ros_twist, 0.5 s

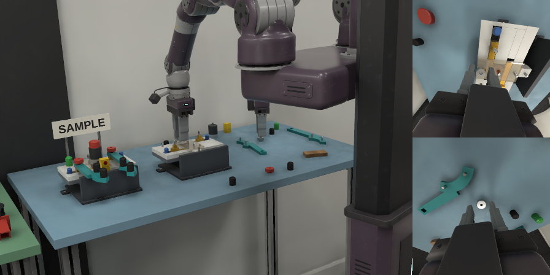R 483 -293 36, 1 -1 -100, 72 -70 1, 37. L 537 28 85, 1 0 -100, -95 31 -1, 30. Base. Camera -671 1072 527, 70 -66 -27, -70 -71 -5

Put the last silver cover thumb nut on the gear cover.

right_twist: {linear: {x: 0.000, y: 0.000, z: 0.000}, angular: {x: 0.00, y: 0.00, z: 0.00}}
right_gripper: {position: 0.037}
left_twist: {linear: {x: -0.001, y: 0.000, z: 0.000}, angular: {x: -0.02, y: -0.01, z: 2.03}}
left_gripper: {position: 0.030}
cmd_vel: {linear: {x: 0.000, y: 0.000}, angular: {z: 0.000}}
